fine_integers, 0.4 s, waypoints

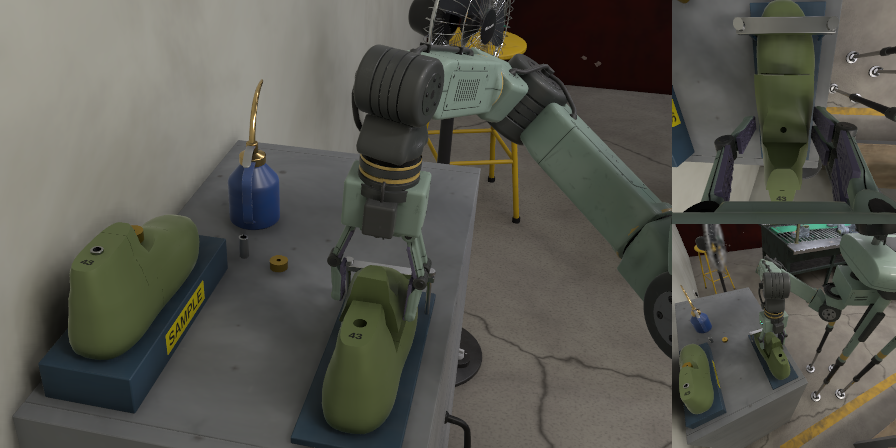R 533 224 1011, 5 2 -100, -91 -41 -5, 71. Base. Camera 121 853 1539, 52 -69 -51, -80 -61 2
53291,22418,101055,-25990,16800,-425,7095,0,0,0

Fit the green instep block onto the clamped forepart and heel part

53237,22357,100387,-26013,16828,-389,6157,-17,-8,1
